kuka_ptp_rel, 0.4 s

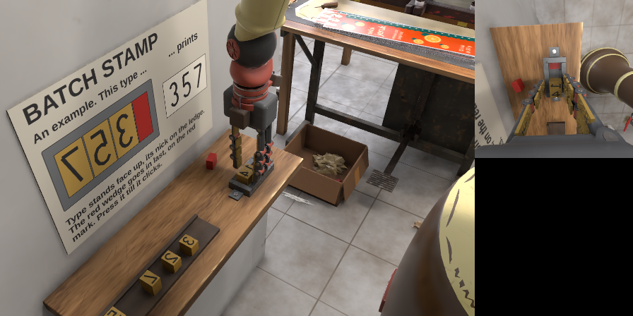R joints 22 37 42 80 0 20 -110, 541 -209 846, 0 0 -100, -100 3 0, 43. Torso joints 387. Camera 206 385 1476, 39 -63 -67, -85 -52 0

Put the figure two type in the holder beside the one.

PTP_REL {A1 -0.21, A2 -3.25, A3 -0.35, A4 2.21, A5 0.05, A6 1.37, A7 0.16}
GRIP(43.7)
